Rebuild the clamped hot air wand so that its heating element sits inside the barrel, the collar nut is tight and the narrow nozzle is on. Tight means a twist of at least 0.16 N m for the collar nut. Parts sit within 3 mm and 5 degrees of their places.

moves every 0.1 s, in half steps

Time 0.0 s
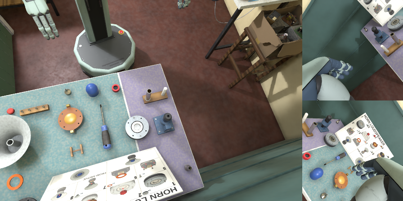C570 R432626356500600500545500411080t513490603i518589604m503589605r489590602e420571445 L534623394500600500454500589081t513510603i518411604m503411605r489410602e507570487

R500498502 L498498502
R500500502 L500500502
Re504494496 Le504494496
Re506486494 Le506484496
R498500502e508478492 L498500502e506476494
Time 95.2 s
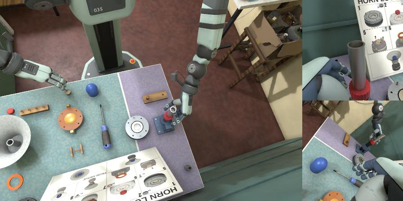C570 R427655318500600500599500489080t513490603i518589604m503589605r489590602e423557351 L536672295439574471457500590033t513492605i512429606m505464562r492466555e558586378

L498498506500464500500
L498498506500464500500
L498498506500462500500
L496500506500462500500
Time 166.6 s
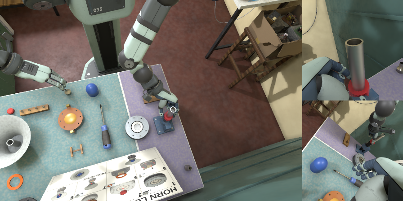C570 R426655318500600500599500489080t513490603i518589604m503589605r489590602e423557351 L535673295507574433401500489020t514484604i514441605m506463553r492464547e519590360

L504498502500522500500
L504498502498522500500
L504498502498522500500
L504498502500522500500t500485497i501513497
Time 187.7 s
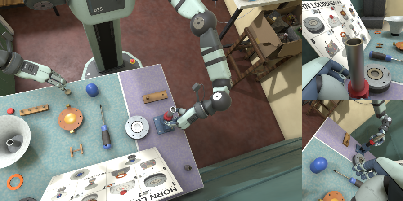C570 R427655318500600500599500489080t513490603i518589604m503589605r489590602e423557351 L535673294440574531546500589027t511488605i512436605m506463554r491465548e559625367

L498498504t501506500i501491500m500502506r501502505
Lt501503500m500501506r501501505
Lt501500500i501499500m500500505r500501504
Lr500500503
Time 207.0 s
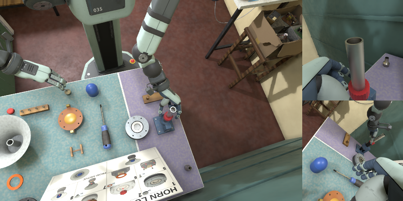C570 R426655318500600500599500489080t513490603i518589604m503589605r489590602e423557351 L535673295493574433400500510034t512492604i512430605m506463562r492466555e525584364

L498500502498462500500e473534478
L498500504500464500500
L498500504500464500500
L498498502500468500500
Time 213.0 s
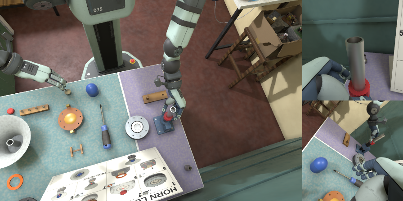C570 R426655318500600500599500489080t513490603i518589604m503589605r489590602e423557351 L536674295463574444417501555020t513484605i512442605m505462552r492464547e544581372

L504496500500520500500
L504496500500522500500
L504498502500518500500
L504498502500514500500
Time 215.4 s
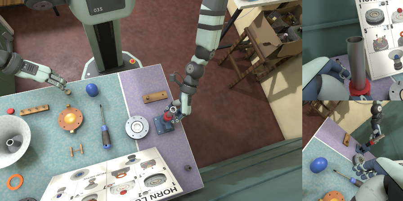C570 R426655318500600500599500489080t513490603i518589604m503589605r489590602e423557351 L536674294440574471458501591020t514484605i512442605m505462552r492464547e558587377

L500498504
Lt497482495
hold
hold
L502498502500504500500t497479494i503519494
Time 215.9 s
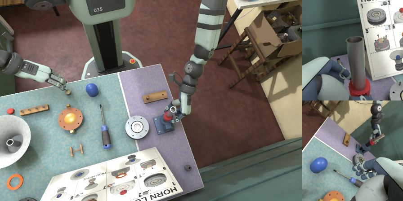C570 R426655318500600500599500489080t513490603i518589604m503589605r489590602e423557351 L536674294440574470456501590019t514484604i512442605m505462552r492464547e558587377

L502500502500506500500t498477493i504521493
L502498502500506500500
L502498502500506500500
L502498502500506500500t497477493
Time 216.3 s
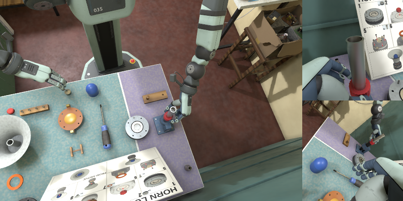C570 R426655318500600500599500489080t513490603i518589604m503589605r489590602e423557351 L536674294439575473459500591019t514483604i514442605m505462552r492464547e558587377

L502496502500506500500
L502498502498506500500
L500498502500500500500
hold
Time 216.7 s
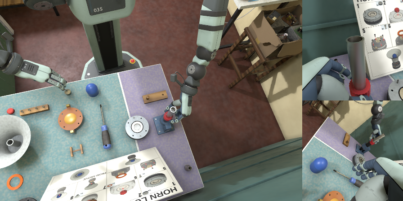C570 R427655318500600500599500489080t513490603i518589604m503589605r489590602e423557351 L536674294439575474460500592019t513483604i514442605m505462552r492464547e558588377

hold
hold
hold
hold
hold
hold
hold
hold
Lt499477493
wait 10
L500498502500502500500
L502498502500506500500
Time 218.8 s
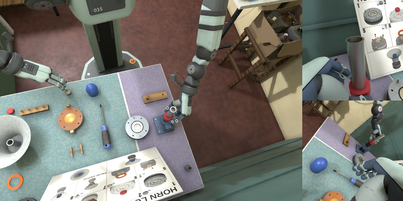C570 R426655318500600500599500489080t513490603i518589604m503589605r489590602e423557351 L536674294439575474461500592019t513483604i514442605m505462552r492464547e558587377

L502498502498508500500
L502498502498506500500
L502498502500506500500
L500498502500508500500
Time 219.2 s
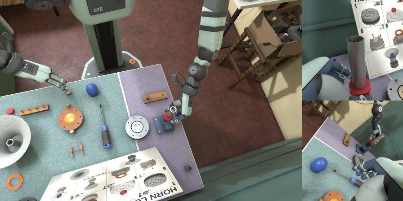C570 R426655318500600500599500489080t513490603i518589604m503589605r489590602e423557351 L536674294438575476465500594019t514483604i514442605m505462552r492464547e559588377

hold
L500498502500504500500
hold
L500496502500504500500
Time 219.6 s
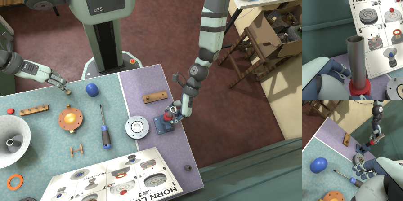C570 R427655318500600500599500489080t513490603i518589604m503589605r489590602e423557351 L536674294437575478467500594019t514483604i514442605m505462552r492464547e559589377

hold
L500498500
L500498502498504500500
L500496502
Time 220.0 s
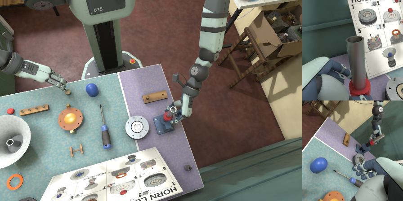C570 R426655319500600500599500489080t513490603i518589604m503589605r489590602e423557351 L536674294437575478468500595019t514483604i514442605m505462552r492464547e559589377

L500498502500504500500
hold
L500496502500504500500
hold
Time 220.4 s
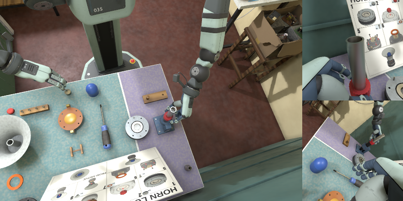C570 R427655318500600500599500489080t513490603i518589604m503589605r489590602e423557351 L536674294437575480470500595019t514483604i514442605m505462552r492464547e559589377

L500498502500506500500
L500498502500506500500
L500498502500506500500
hold
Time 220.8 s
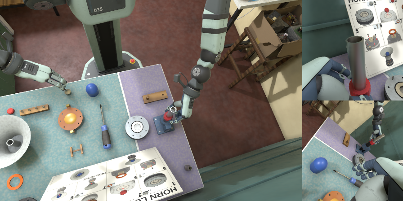C570 R427655318500600500599500489080t513490603i518589604m503589605r489590602e423557351 L536674294436575482472500596019t514483604i514442605m505462552r492464547e559590376

L500498502498504500500
hold
L500498502500504500500
hold
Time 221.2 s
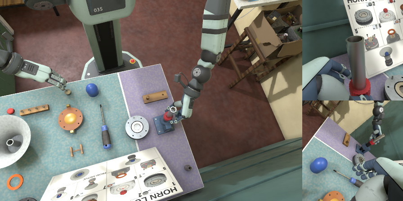C570 R427655318500600500599500489080t513490603i518589604m503589605r489590602e423557351 L536674294436575482474500596019t514483604i514442605m505462552r492464547e560590376

L500498502500504500500
L500498502500504500500
L500498502500504500500
L500498502500500500500
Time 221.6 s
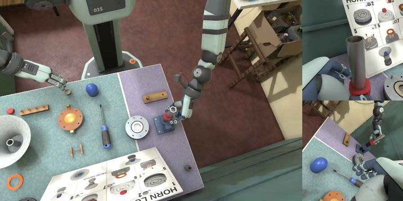C570 R427655318500600500599500489080t513490603i518589604m503589605r489590602e423557351 L536674294436575483475500597019t514483604i514442605m505462552r492464547e560591376

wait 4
Lt498479494i501519494
Lt499490498i500509498
Lt500501500i501500500
Li501499500
Li501499500
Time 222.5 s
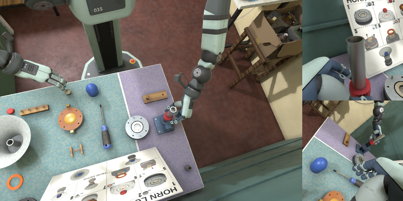C570 R427655318500600500599500489080t513490603i518589604m503589605r489590602e423557351 L536674294436575483474500597022t515486605i514440605m505462552r492464547e560591376

Lt499500500i501499500
Lt500501500i501498500
Lt499505499i500494500m500500502r500500501
Lt499508499i499491500m500501505r500501504
Lt499508500i499490500
Lt499505500i499493500m500500505r500501505
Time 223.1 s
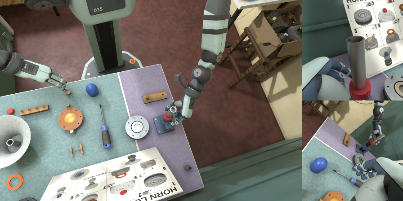C570 R427655318500600500599500489080t513490603i518589604m503589605r489590602e423557351 L536674294436575483475500597033t514492604i514431605m505463556r492465550e560591376

Lm500500505r500501505
Lt499500500i499499500m500500505
hold
Lr500500501
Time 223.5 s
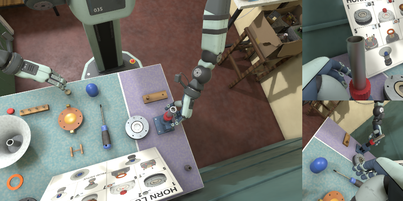C570 R427655318500600500599500489080t513490603i518589604m503589605r489590602e423557351 L536674294436575483475500597036t513494604i513428605m505463562r492466555e560591376

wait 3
Rr500497501
Ri501500500m501500500r500480500
Ri502500500r501451484
Rm502500500r502448462
Rr502465456
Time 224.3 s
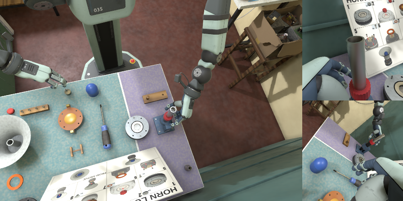C570 R427655318500600500599500489080t513490603i519589604m504589605r490545589e423557351 L536674294436575483475500597036t513494604i513428605m505463562r492466555e560591376

Rr501489470
Rr501498488
Rr500500495
Rt500501500i500499500m500499500r500500496
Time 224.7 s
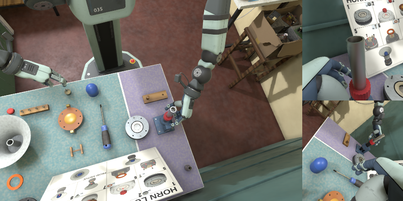C570 R427655318500600500599500489080t513489603i520589604m505589605r492533559e423557351 L536674294436575483475500597036t513494604i513428605m505463562r492466555e560591376

R500502504 L502498502
R500504504t500502501i500497501m500498500 L508496504
R500506506500498500500t500502501m500497500 L514496507
R500508508t500504501i500497501m500498500 L516492507
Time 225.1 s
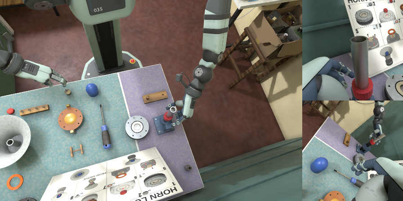C570 R427656319500600500599500490080t513491604i520587605m505588605r491534556e423558350 L538673295436575483474500597036t513494604i513428605m505463562r492466555e560591377

R499512510500496500500t500504501 L520490507
R497516510500496500500t500510502i500496501m500497500r500500499 L524486507
R497522512500496500500t500500501i500499500m500498500r500501500 L529482512
R497526514500496500500t500501500i500496500m500495500 L531476514
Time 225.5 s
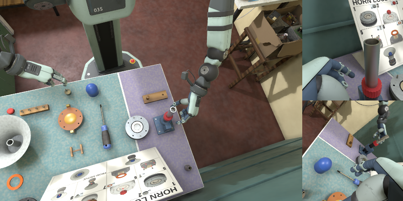C570 R426659321500600500600500492073t512498605i520583606m505585605r491534555e423559348 L543671296436575483474500597036t513494604i513428605m505463562r492466555e562590380

R497528516500494500500t500500499m500496500 L533472518
R499528516500492500500t500507501i500498500m500495500r500500499 L533472522
R499528516500492500500t500497499i500502499m500499500r500499500 L531474526
R499530518500494500500t500498499i500498500m500497500 L526474530
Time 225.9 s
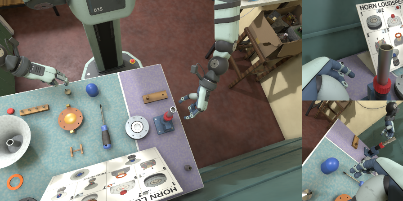C570 R426665323500600500600500497068t513500606i519581606m505580605r491534555e422562343 L550666300436575483474500597036t513494604i513428605m505463562r492466555e565586385

R497532518500494500500t500500499i500496500m500497500 L522470533
R497532516i500495500m500495500 L522470537
R497532514500496500500t500504500i500496500 L520472539
R497532514500496500500t500504500i500496500m500496500 L520474539
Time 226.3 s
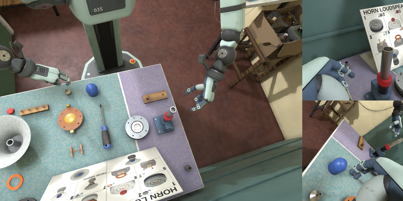C570 R426672326500600501600500501063t513500605i519576605m505576605r491533556e421566338 L554660307436575483474500597036t513494604i513428605m505463562r492466555e567581392

R497532512500496500500t500504500 L520474537
R499530510t500504500i500496500m500497500 L520474535
R498532508500498500500t500504500 L520472535
R498532508t500504500i501497500m500496500 L520472537
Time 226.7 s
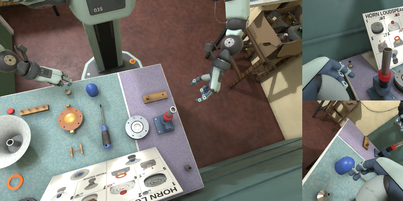C570 R425679328500600501600500503055t513504605i519572605m505573605r491533556e419571333 L559655315436575483474500597036t513494604i513428605m505463562r492466555e568577400

R500530504t500504500m500497500 L518472535
R500526500t500506500i500497500m500496500r500500499 L516472531
R498524500t500499500i499500500m500499500r500501500 L516478527
R498522500t500499500i499500500 L513482523
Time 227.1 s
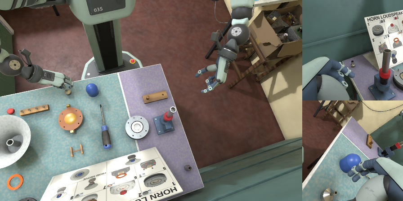C570 R425685328500600501600500503048t513509605i520570605m505569605r491534555e417576328 L562649321436575483474500597036t513494604i513428605m505463562r492466555e568574406

R498518502t500499500e501520484 L509486519
R498512502t500501500i501500500 L507490516
R498508502r500499500 L505492510
L502494506
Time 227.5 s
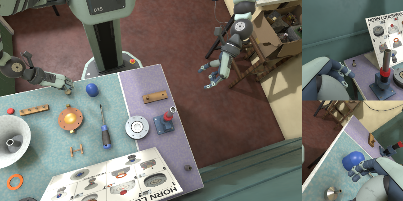C570 R425688328500600501600500503049t513508605i520570605m505570605r491534556e417579326 L564647324436575483474500597036t513494604i513428605m505463562r492466555e568573409

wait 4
R498500500
hold
hold
R498500502
Rt500502500i500499500m500499500 L498498502
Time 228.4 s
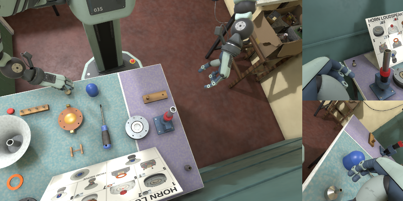C570 R425688328500600501600500503049t513508605i520570605m505570605r491533555e417579326 L564647324436575483475500597036t513494604i513428605m505463562r492466555e568573410

R500502502t500499500i499500500
R500504500t500501500
R500508500t500506500i500497500m500497500r500501499
R500510500t500499500i501500500m501500500r500501500
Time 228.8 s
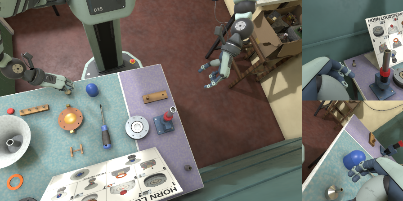C570 R425689328500600501600500503047t513510605i520570606m505569605r491534555e416580325 L564647324436575483475500597036t513494604i513428605m505463562r492466555e568573410

R500510500t500505500i500497500m500497500r500500499
R500510502t500499500i500500499m500499500r500500501
R500512502498498500500i500499500m499500500
R502512502t500500499i500499500m500501500
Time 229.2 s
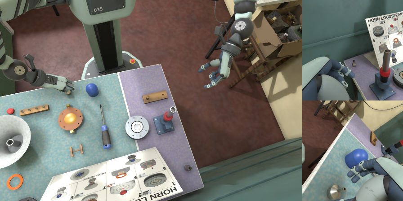C570 R425692328500600500600500504043t513511605i520568605m505567605r491534555e416583324 L564647324436575483475500597036t513494604i513428605m505463562r492466555e568573410

R502510502
R500510502
R498512502m500499500
R500512502
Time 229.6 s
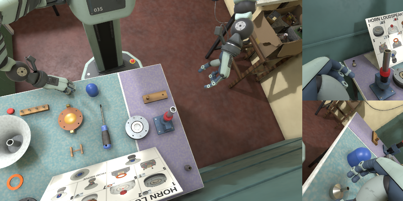C570 R426694328500600500600500504042t513512604i520567605m505568605r491534556e415585322 L564647324436575483475500597036t513494604i513428605m505463562r492466555e568573410

R500510504t500501501i500499500
R500510504t500504501i500498500m500498500r500500499
R498512502t500501500i500499500m500499500
R498512502
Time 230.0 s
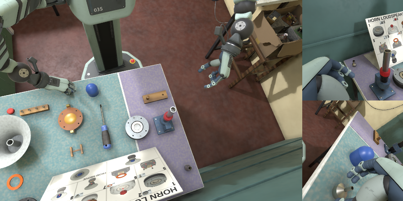C570 R426697328500600500600500504039t513514605i520566605m505566605r491534555e415587321 L564647324436575483475500597036t513494604i513428605m505463562r492466555e568573410

R498510502
R500510502r500500501
R500510502
R498512502
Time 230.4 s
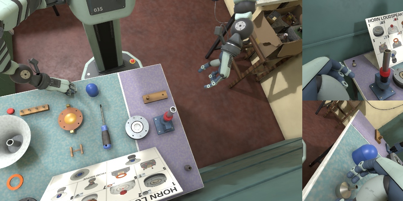C570 R426699328500600500600500504040t513513604i520566605m505566605r491534556e414589320 L564647324436575483475500597036t513494604i513428605m505463562r492466555e568573410

R498510502
R500506504
hold
hold
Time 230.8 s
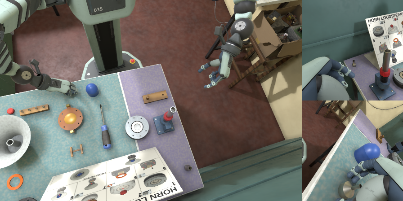C570 R426701328500600500600500504040t513513604i520566605m505566605r491534556e414591319 L564647324436575483475500597036t513494604i513428605m505463562r492466555e568573410

hold
Rt500501500i500499500m500499500
Rt500506500i500497500m500497500r500500499
R500500500t500503500
Rt500504500i500495500m500495500
Rt500503500i500495500m500495500
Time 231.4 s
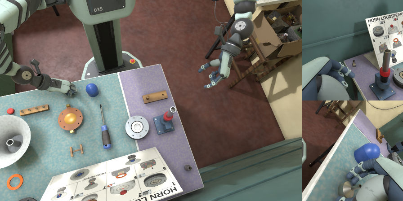C570 R426701328500600500600500504033t513517604i520563605m505563605r491534555e414591319 L564647324436575483475500597036t513494604i513428605m505463562r492466555e568573410

Ri500495500m500495500
Rt500503500i500495500m500495500r500500501
Rt500503500i500495500m500495500
Rt500503500i500495500m500495500
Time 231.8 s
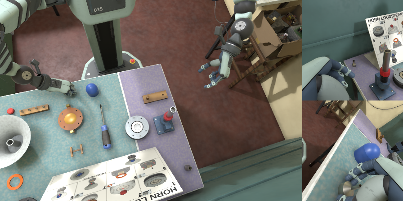C570 R426701328500600500600500504024t513520604i520556605m505556605r491534556e414591319 L564647324436575483475500597036t513494604i513428605m505463562r492466555e568573410

Rt499503500i500495500m500495500
Rt499499500i500495500m500500499
Rm500501499
R498500502t501508499i499497499m500496499r500500499
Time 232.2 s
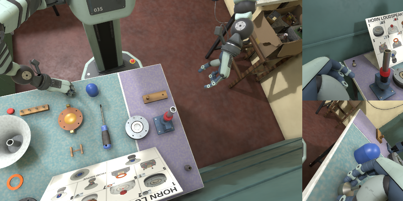C570 R426701328500600500600500504022t512519604i520552606m505555605r491534556e414591319 L564647324436575483475500597036t513494604i513428605m505463562r492466555e568573410

Rt502516497i499496498m500492498r500500497
Rt501511498i499498499m500494499
Rt501512497i499496499m500494498
Rt501513496i499495498m500492497r500500498
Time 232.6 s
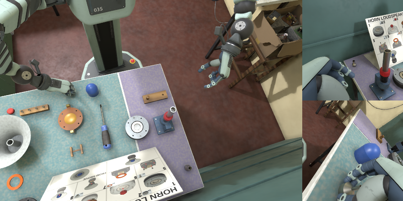C570 R426701328500600500600500504019t513522604i520552605m505554606r491534553e414591319 L564647324436575483475500597036t513494604i513428605m505463562r492466555e568573410

Rr500500498
Rr500500498
Rt500513497r500500498
hold
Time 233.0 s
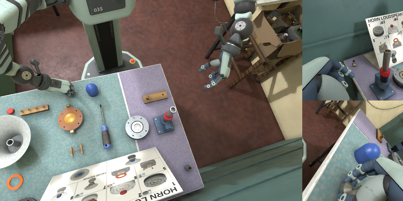C570 R426701328500600500600500504018t514522604i520551605m506554605r491534551e414591319 L564647324436575483475500597036t513494604i513428605m505463562r492466555e568573410

R500498502r500501498
R500494502
R498490502
R498486502r500501498
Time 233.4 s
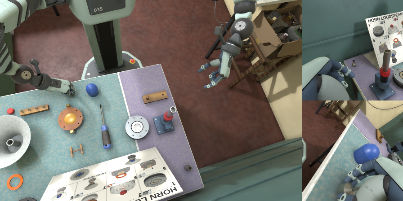C570 R426700328500600500600500504018t513522604i519551605m506554605r491535549e414590319 L564647324436575483475500597036t513494604i513428605m505463562r492466555e568573410

R498482502
R500478502
R500474502
R500472502
